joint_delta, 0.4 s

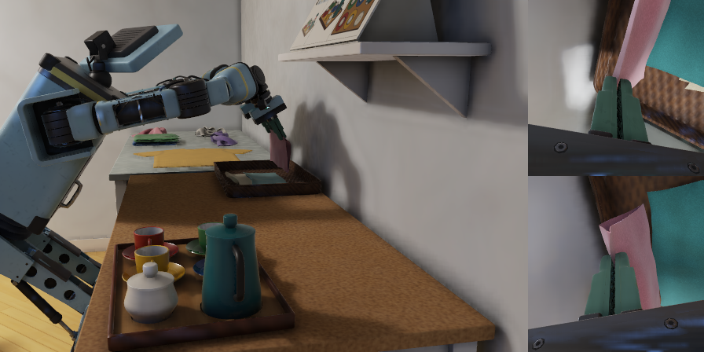R joints 136 8 -88 61 -105 81 -36, 716 -43 172, 49 0 -87, -87 0 -49, 2. L joints 136 24 -87 73 76 -80 -41, 715 150 173, 49 -1 -87, -87 0 -49, 2. Torso joints 283. Base. Camera 335 -1682 378, 19 96 -20, 98 -19 0

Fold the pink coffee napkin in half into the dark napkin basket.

R475446490352467417423499 L472438500366455574440499 B500500500
